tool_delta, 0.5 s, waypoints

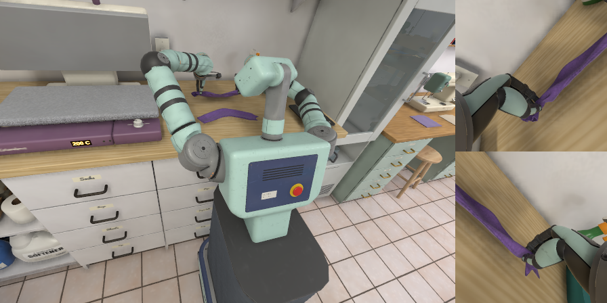R 123 492 1064, 0 100 0, -28 0 96, 0, tips 13 33 104, 17 47 105, 3 45 105. L -82 492 1004, 0 100 0, 28 0 -96, 1, tips 14 -30 104, 18 -44 105, 4 -44 105. Base. Camera 1133, 8 66 75, 99 -13 0

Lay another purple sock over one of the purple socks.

R501419452500500500500t501505498i500497499m501497499 L504579452499499500499t500497499i499502499m500502500 B501500500
